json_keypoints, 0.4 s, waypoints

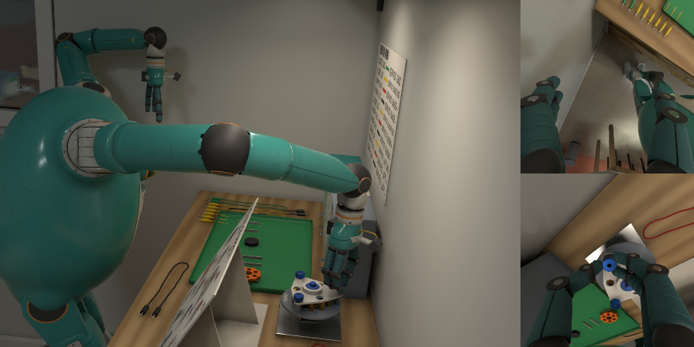R 508 -461 107, 0 0 -100, -87 -49 0, 12, tips 0 -14 145, 12 15 146, -12 14 146. L 252 376 299, 0 0 -100, 0 -100 0, 126, tips 0 75 145, 12 -74 147, -12 -74 147. Base. Camera -59 -1386 691, 35 88 -31, 94 -34 7
{"right": {"points": [508.0, -461.6, 227.3, 521.8, -453.7, 107.3, 494.1, -469.1, 107.3], "thumb": [0.0, -14.2, 144.8], "index": [11.5, 15.4, 146.5], "middle": [-11.5, 14.0, 146.3]}, "left": {"points": [251.9, 375.3, 418.9, 252.2, 302.5, 298.7, 252.2, 448.6, 299.0], "thumb": [0.0, 75.1, 145.4], "index": [11.5, -74.0, 146.6], "middle": [-11.5, -74.0, 146.6]}, "base": [0.0, 0.0, 0.000]}

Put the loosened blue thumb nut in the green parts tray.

{"right": {"points": [504.4, -460.2, 241.3, 513.0, -455.2, 121.3, 495.5, -464.9, 121.3], "thumb": [0.0, -6.1, 141.5], "index": [11.5, 6.0, 143.0], "middle": [-11.5, 6.9, 143.2]}, "left": {"points": [252.5, 374.8, 418.1, 252.2, 301.6, 298.2, 252.2, 447.7, 298.0]}, "base": [-0.1, 0.1, 0.000]}
